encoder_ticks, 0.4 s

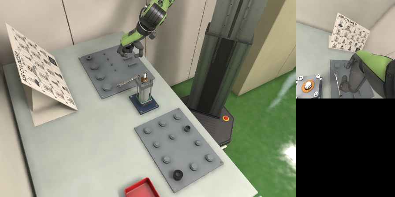R joints -1 32 114 -104 78, 408 -384 203, -1 8 -100, 26 -96 -7, 14, tips 18 27 107, 17 68 108, 6 43 74, -10 40 66. Torso joints 940. Base. Camera 1134 -62 881, -61 -20 -77, -35 94 3
2036,2409,3342,864,2936,14,18,27,107,17,68,108,6,43,74,-10,40,66,940,0,0,2048

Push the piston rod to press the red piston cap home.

2057,2382,3399,888,2783,15,17,25,107,17,67,108,6,43,74,-10,40,66,940,0,0,2048
